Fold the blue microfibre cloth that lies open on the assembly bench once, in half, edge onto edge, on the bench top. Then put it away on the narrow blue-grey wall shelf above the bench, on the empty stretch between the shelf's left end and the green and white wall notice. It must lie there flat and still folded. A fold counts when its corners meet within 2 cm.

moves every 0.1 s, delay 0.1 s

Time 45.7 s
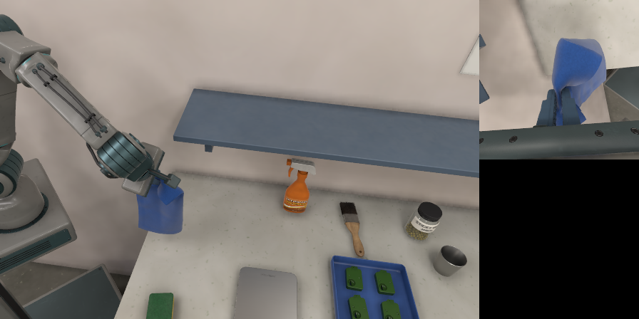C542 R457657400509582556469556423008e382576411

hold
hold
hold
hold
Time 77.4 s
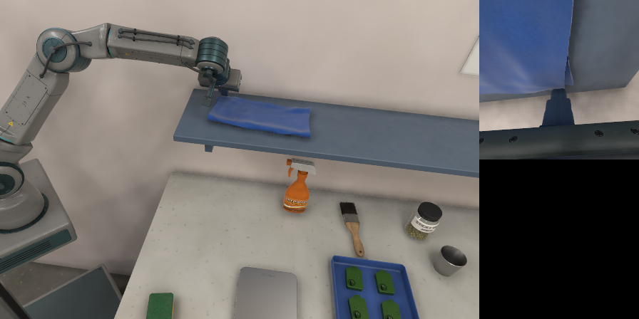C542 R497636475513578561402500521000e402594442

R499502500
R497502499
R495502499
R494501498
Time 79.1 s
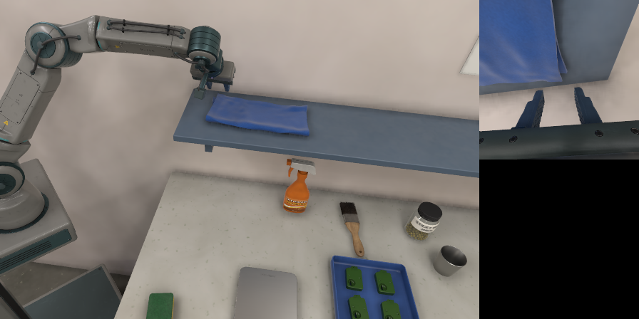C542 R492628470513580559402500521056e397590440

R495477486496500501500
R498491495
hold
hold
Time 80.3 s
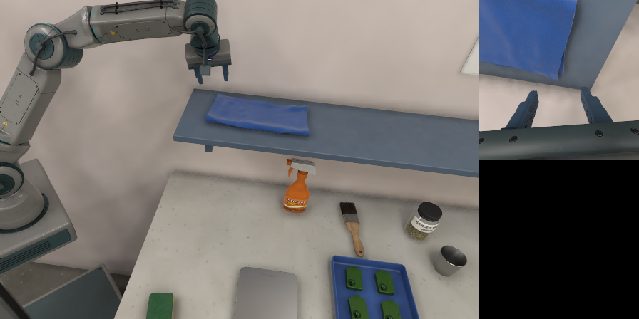C542 R489620463509590542402515490060e398590438

R499504498491485493500
R499504499491485493500e498502508
R500504499491485493500
R500503498491485493500
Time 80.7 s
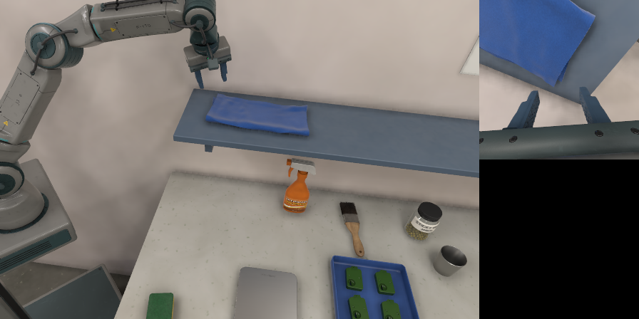C542 R488621463511594532408522467057e398590441

R499503497491486493500
R499503497491486493497
R500503499491485493500
R500503499491485493500
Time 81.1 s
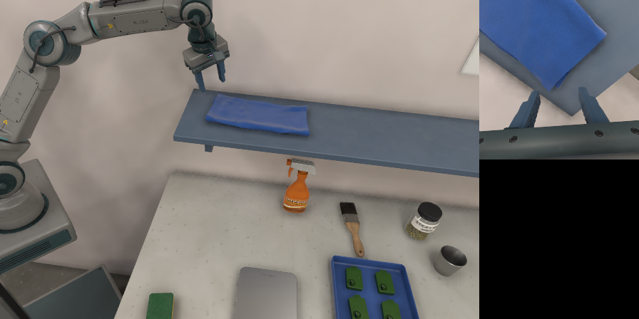C542 R488623462514596523420525445054e395590443

R500503498491485493500
R500503498491485493500
R500503499491485493500
R500503499491486493500
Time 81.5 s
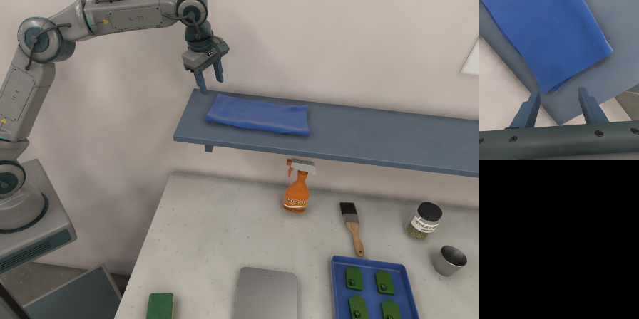C542 R488624461520597514437524426054e392588444

R500502498491486493500
R500502498491486493497
R501502499491485493500
R501503499491485493500
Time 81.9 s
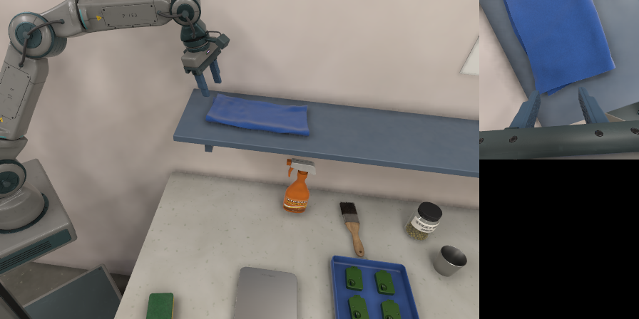C542 R488625461528596506456518412051e387586445

R500502499491485493500
R500502499491485493500
R500502499491485493500
R501502499491486492500e486494500
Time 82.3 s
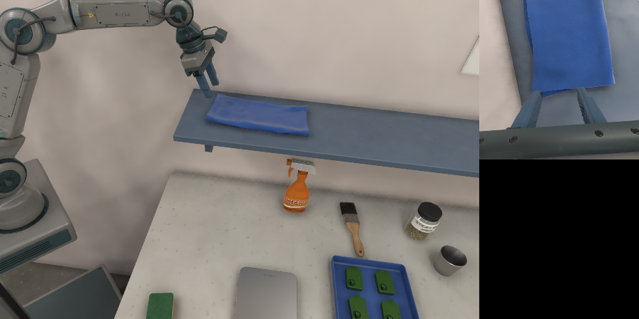C542 R489627460536593501478509403051e382583445

R501502500491486492500
R500502500492486493500
R500501499495491496500
hold
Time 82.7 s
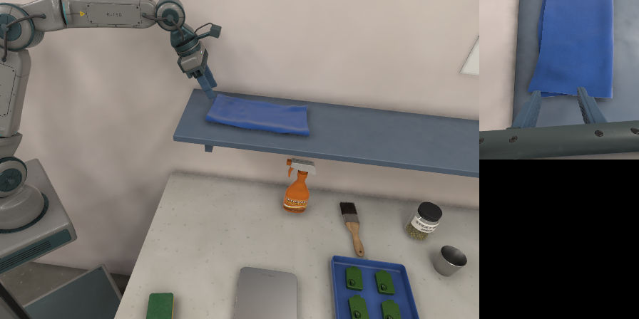C542 R489628460546589498499498400051e376581444

hold
R500500501
R501502500
R506512500
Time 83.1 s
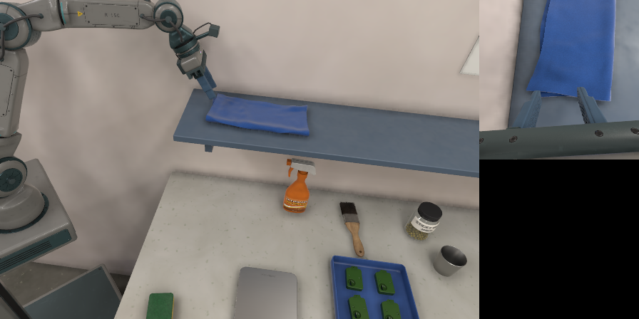C542 R489628460547588498502496400051e375581443

R511522501
R509523501
R504518500
R500510500
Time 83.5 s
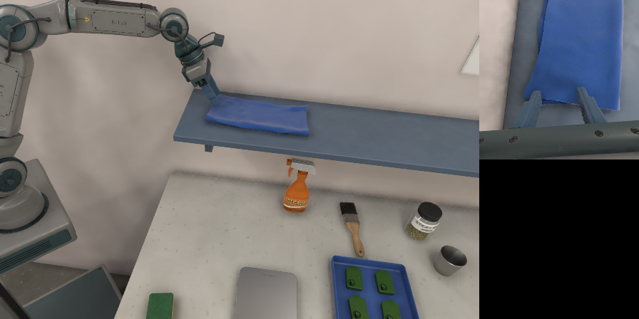C542 R492635460547588497501496400051e378582445

R499505500500500500497
R500504500
hold
hold
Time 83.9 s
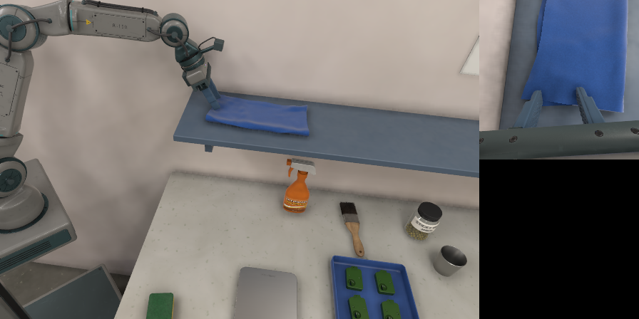C542 R492637460548588498501497400048e378582445

R500503500
hold
R500503500500500501503
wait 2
R500503500500500501497
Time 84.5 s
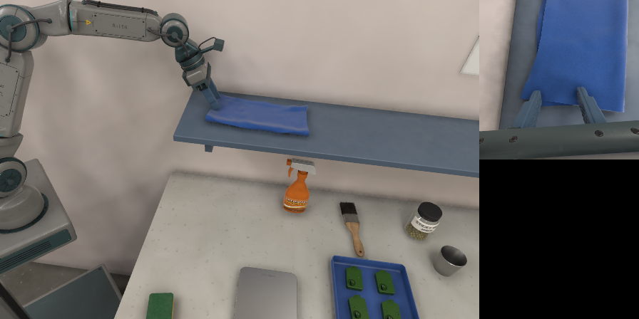C542 R492637460547588498502497400051e378582445

hold
hold
R500503499
R500503498500500500508
R500503497
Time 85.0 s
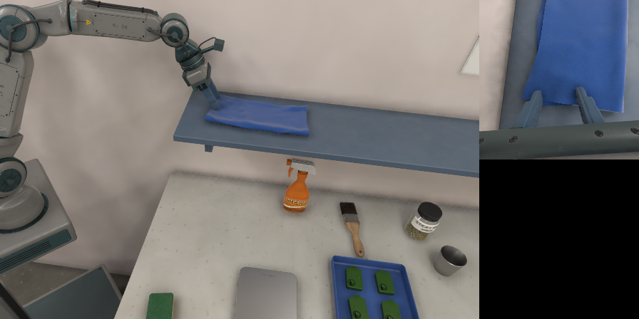C542 R492637460547588498502497400048e378582445

R500503496500500501507
R501503496
R501503496500501500506
R501503496
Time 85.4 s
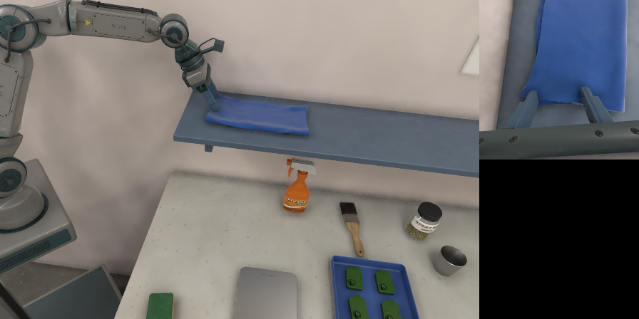C542 R492637459547588498502497400067e378582445

R500502496
hold
R500503498500500501500
hold
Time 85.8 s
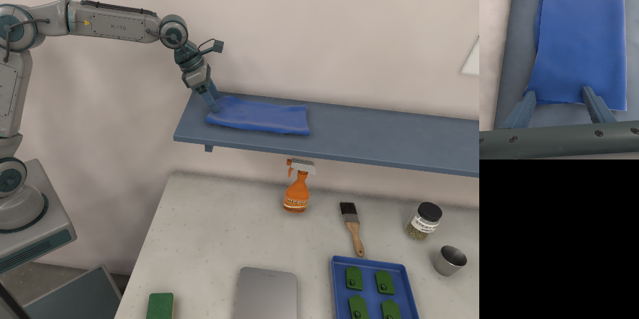C542 R492637458548588498501497400067e378582444

hold
R500503498499500501500
R500503497498500501505
hold
R501503497499500501509
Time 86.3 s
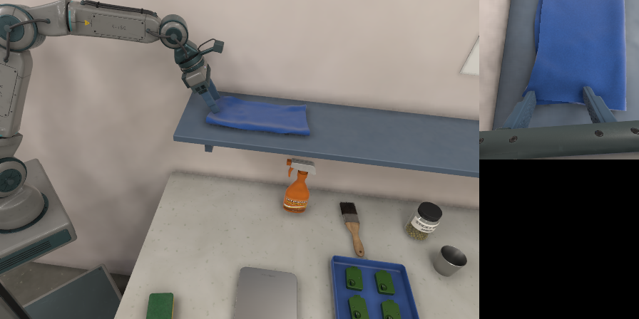C542 R492637458547588497502496400067e378582444

R501503497
R501503497
hold
R500501498
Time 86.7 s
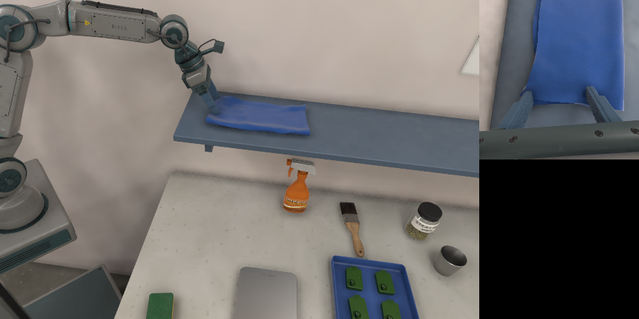C542 R492637457547588497502496400076e378582444

R499493498
R496483499
R486469498501501501500
R476458497502501502500
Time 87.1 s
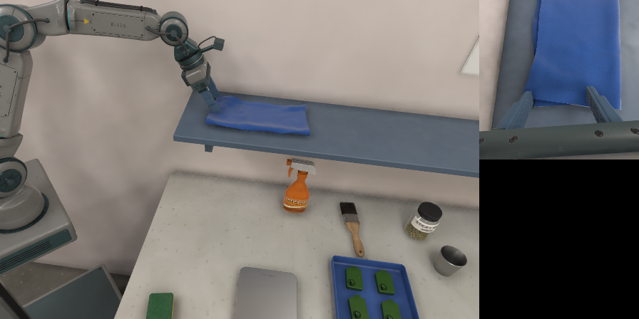C542 R491634457546589497502495400076e377581443

R469452496503500503500
R470455496503500503500
R481472498
R493489499
